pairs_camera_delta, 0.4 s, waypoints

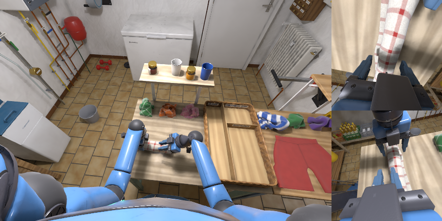R -26 206 832, -76 31 57, 10 -81 58, 23. L -144 200 910, 1 53 84, -10 84 -53, 80. Base. Head 6 54. Camera 918, 0 -59 -81

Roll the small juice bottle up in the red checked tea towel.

R: position x=+0 y=+0 z=+0 rotation rx=+0.0 ry=+0.2 rz=+0.1 grip=+1 | L: position x=+0 y=+6 z=+1 rotation rx=+15.5 ry=+1.1 rz=-0.8 | base forward=+0 left=+0 turn_left=+0.0
